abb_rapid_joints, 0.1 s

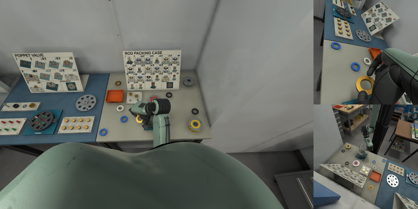R joints -36 -2 125 30 -98 -39, 326 322 150, -4 1 -100, 4 100 1, 27, tips 22 24 129, 22 88 131, 8 53 78, -13 51 70. Torso joints 764. Base. Head 34 58. Camera 87 39 880, 44 30 -85, 56 -83 0
MoveAbsJ [-36.1,-1.5,125.0,30.1,-98.1,-39.5], vmax, fine, tool0;
g_MoveTo 27.2;
Set_thumb [22.4,24.3,129.4];
Set_index [22.5,88.0,131.1];
Set_middle [8.0,53.2,78.5];
Set_ring [-13.3,50.7,70.0];
Set_torso [764.1];
Set_base [0.0,0.0,0.0];
Set_head [34.3,57.9];

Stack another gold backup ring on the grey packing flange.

MoveAbsJ [-32.2,2.5,128.5,29.4,-103.2,-31.1], vmax, fine, tool0;
g_MoveTo 12.4;
Set_thumb [22.5,39.3,124.4];
Set_index [24.5,73.0,125.1];
Set_middle [8.0,53.7,77.4];
Set_ring [-13.3,51.7,68.3];
Set_head [34.1,57.9];
